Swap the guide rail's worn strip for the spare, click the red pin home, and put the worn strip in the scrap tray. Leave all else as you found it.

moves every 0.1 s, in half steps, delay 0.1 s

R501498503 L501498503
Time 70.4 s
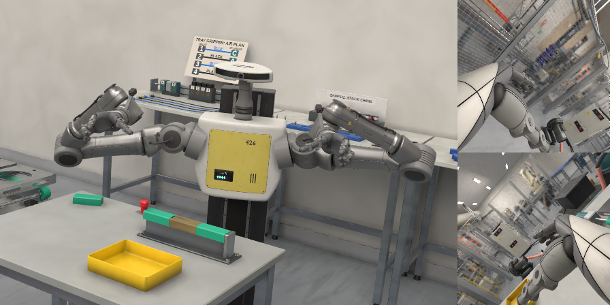C514 R417607721538513408407500462104t509490633i525612635m507613635r489613631e365649817 L572602688442514420419501559104t509510633i525388635m507387635r489387631e661621754

Li499500500m500502500
Li497500500m499521498r499511501
Li494500500m498547484r499545493
Li493500500m500559458r500564468
Lm501543454r501555444
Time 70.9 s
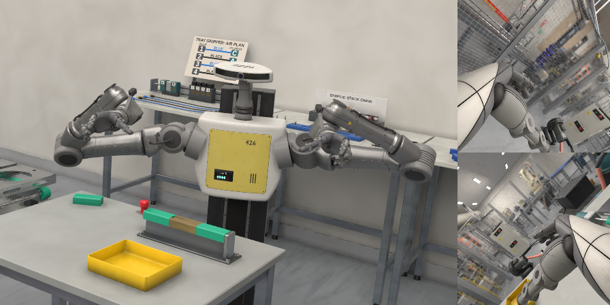C514 R417606721538513408407500462104t509490633i525612635m507613635r489613631e365649817 L572602688442514420419501559089t509510633i520388635m505423627r488417630e661621754

Li497500500m502518466r502526449
Lm501504486
Lm500501493
Lm500500495r500499497
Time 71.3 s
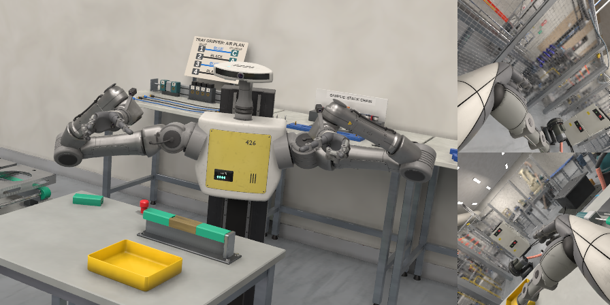C514 R417606721538513408407500462104t509490633i525612635m507613635r489613631e365649817 L572602688442514420419501559074t509510633i516388634m507453585r489457573e661621754

hold
Rr500489501
Rr499455493
Ri501500500r499437468
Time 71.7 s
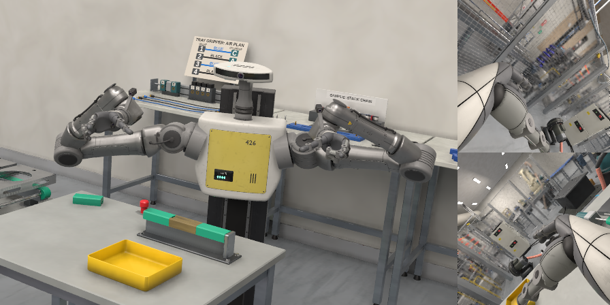C514 R417606721538513408407500462104t509490633i525612635m507613635r489606632e365649817 L572602688442514420419501559074t509510633i516388634m507453580r489456571e661621754

Rr500446443
Rr501474449
hold
Rr501500492
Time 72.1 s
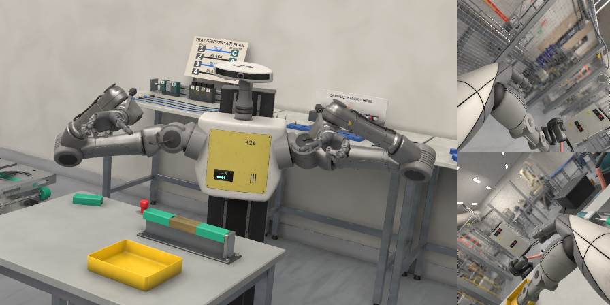C514 R417606721538513408407500462104t509490633i526612635m507613635r488543576e365649817 L572602688442514420419501559074t509510633i516388634m507453580r489456571e661621754

Rr500500497
hold
Rr500500499
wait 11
R507502499501498503500
R519506491506492507500e498488488
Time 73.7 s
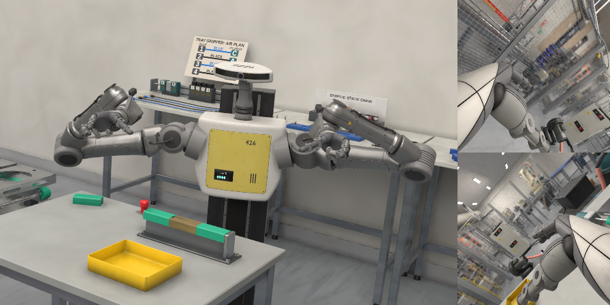C514 R418607721538514408407500462104t509490633i526612635m507613635r489543571e365649817 L572602688442514420419501559074t509510633i516388634m507453580r489456571e661621754

R533510483511486511500e498478480
R544518477516482518500e496466472
R552524474521478522500e493460471
R559530473524474525500e493450469
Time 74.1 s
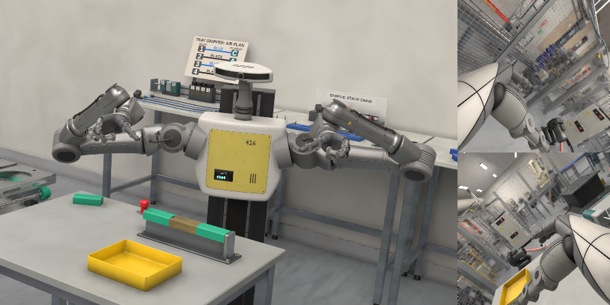C514 R425611717545526415412495452104t509490633i526612635m507613635r489543571e364644813 L572602688442514420419501559074t509510633i516388634m507453580r489456571e661621754

R561536473524470530500e500440470
R558542476527470533500e496434472
R548546483529470534500e503428477
R538546488532472533500e502424484
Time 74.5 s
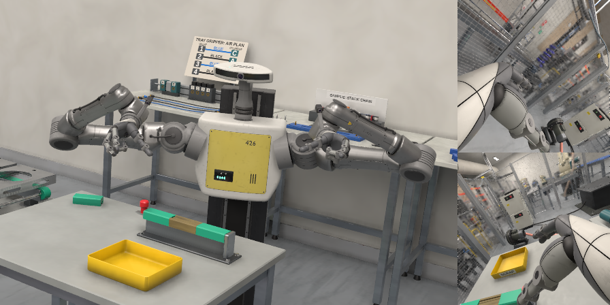C514 R438620711552552432426488434104t509490633i526612635m507613635r489543571e364632807 L572602688442514420419501559074t509510633i516388634m507453580r489456571e661621754

R523546492530474532500e508422490
R508544497529476529500e509422504
R491540501528480527500e510428513
R477532503525484523500e511434520
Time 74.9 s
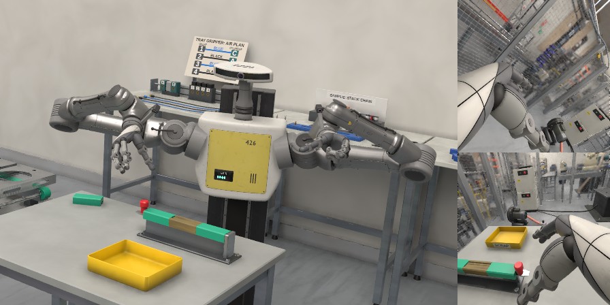C514 R442631710547576455442489419104t509490633i526612635m507613635r489543571e365616805 L572602688442514420419501559074t509510633i516388634m507453580r489456571e661621754

R467526506523488518500e513438527
R460520507520494515500e512446529
R455514509517496511500e511456531
R453508509512498507500e510466532
